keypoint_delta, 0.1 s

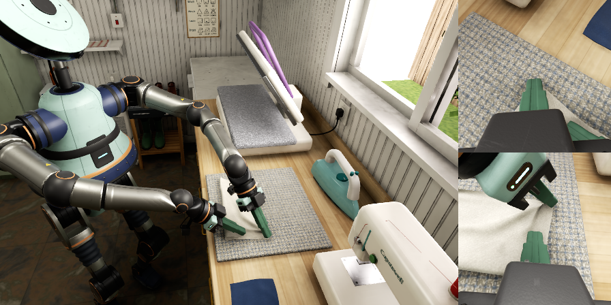R 43 734 615, 74 66 12, 15 1 -99, 0. L 121 733 605, 43 80 -42, -69 0 -72, 0. Camera 1662, 1 58 81, 100 -1 0

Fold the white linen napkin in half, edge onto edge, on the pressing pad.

R501503500498502500498502500 L505503498507496496506495497
